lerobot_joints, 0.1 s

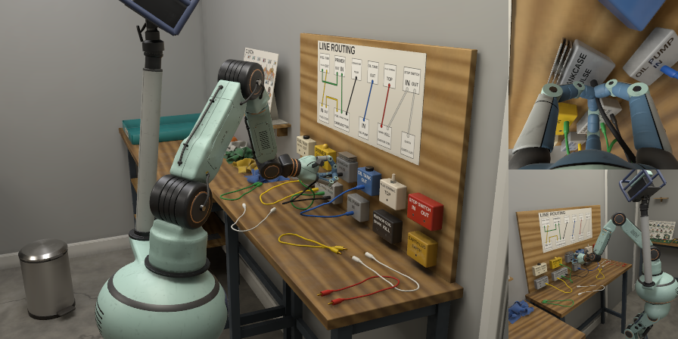R joints -39 32 116 -134 60 -22, 562 279 161, 97 0 -24, -24 0 -97, 0, tips 0 -3 131, 7 5 132, -7 5 132. Torso joints 280. Base. Camera -280 -1251 714, 32 90 -29, 94 -35 -2
{"j1.pos": -39.0, "j2.pos": 32.1, "j3.pos": 116.5, "j4.pos": -133.7, "j5.pos": 59.9, "j6.pos": -22.4, "grip.pos": 0, "thumb_x.pos": 0.0, "thumb_y.pos": -3.1, "thumb_z.pos": 131.4, "index_x.pos": 7.0, "index_y.pos": 4.7, "index_z.pos": 131.8, "middle_x.pos": -7.0, "middle_y.pos": 4.8, "middle_z.pos": 131.8, "t1.pos": 280.1, "forward.pos": 0.0, "left.pos": 0.0, "turn_left.pos": 0.0}

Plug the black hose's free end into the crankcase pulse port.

{"j1.pos": -39.1, "j2.pos": 32.0, "j3.pos": 116.7, "j4.pos": -133.7, "j5.pos": 60.1, "j6.pos": -22.2, "grip.pos": 0, "thumb_x.pos": 0.0, "thumb_y.pos": 5.9, "thumb_z.pos": 124.3, "index_x.pos": -8.5, "index_y.pos": -4.8, "index_z.pos": 120.3, "middle_x.pos": 8.0, "middle_y.pos": -4.2, "middle_z.pos": 120.3, "t1.pos": 280.2, "forward.pos": 0.0, "left.pos": 0.0, "turn_left.pos": 0.0}
